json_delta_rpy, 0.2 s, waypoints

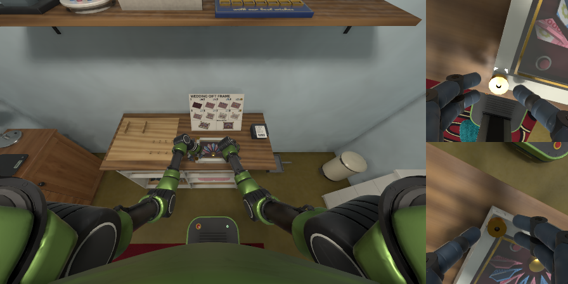R 560 -123 878, -4 5 -100, -53 85 6, 38, tips 0 -28 145, 12 27 146, -12 27 147. L 560 117 877, -2 6 -100, 15 -99 -6, 38, tips 0 28 145, 12 -27 146, -12 -27 147. Base. Head 0 57. Camera 128 1 1786, 53 0 -85, 0 -100 0

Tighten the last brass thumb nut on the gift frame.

{"right": {"position": {"x": 1.5, "y": -0.1, "z": -4.8}, "rotation": {"roll": -0.3, "pitch": -0.9, "yaw": 35.5}, "thumb": {"thumb_x": 0.0, "thumb_y": -0.1, "thumb_z": 0.0}, "index": {"index_x": 0.0, "index_y": 0.1, "index_z": -0.1}, "middle": {"middle_x": 0.0, "middle_y": 0.1, "middle_z": -0.1}}, "left": {"position": {"x": 1.4, "y": 0.0, "z": -4.9}, "rotation": {"roll": -0.3, "pitch": -0.9, "yaw": 35.5}, "thumb": {"thumb_x": 0.0, "thumb_y": 0.1, "thumb_z": 0.0}, "index": {"index_x": 0.0, "index_y": -0.2, "index_z": 0.0}, "middle": {"middle_x": 0.0, "middle_y": -0.1, "middle_z": -0.1}}, "base": {"forward": 0.1, "left": 0.0, "turn_left": 0.0}}
